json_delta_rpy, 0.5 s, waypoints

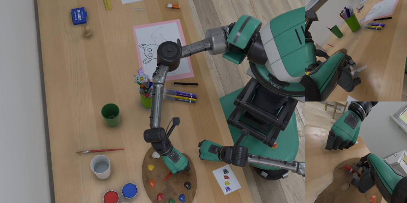R 628 -166 31, -5 1 -100, 13 99 0, 0, tips 18 35 107, 20 55 108, 6 45 63, -10 43 56, -22 42 51. L 510 -98 18, -10 -6 -99, -8 100 -6, 1, tips 17 -35 106, 19 -55 109, 6 -45 62, -10 -43 56, -22 -41 51. Camera 1096 22 1496, -39 -26 -88, -55 84 0

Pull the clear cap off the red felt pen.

{"right": {"position": {"x": 5.3, "y": 4.6, "z": -5.3}, "rotation": {"roll": 0.0, "pitch": 0.1, "yaw": -0.6}, "thumb": {"thumb_x": 1.3, "thumb_y": 8.5, "thumb_z": -4.4}, "index": {"index_x": 1.0, "index_y": -7.6, "index_z": -4.7}, "middle": {"middle_x": 0.8, "middle_y": 0.1, "middle_z": 0.4}, "ring": {"ring_x": -0.4, "ring_y": -0.7, "ring_z": 0.3}, "little": {"little_x": 0.0, "little_y": 0.1, "little_z": 0.7}}, "left": {"position": {"x": -2.8, "y": -6.1, "z": -4.1}, "rotation": {"roll": 1.3, "pitch": 0.0, "yaw": 0.0}, "grip": 0.00, "thumb": {"thumb_x": -0.1, "thumb_y": -7.0, "thumb_z": -3.8}, "index": {"index_x": 1.7, "index_y": 7.7, "index_z": -4.3}, "middle": {"middle_x": 0.0, "middle_y": 0.0, "middle_z": -0.1}, "ring": {"ring_x": -0.1, "ring_y": -0.1, "ring_z": -0.3}, "little": {"little_x": 0.3, "little_y": 0.0, "little_z": 0.1}}}
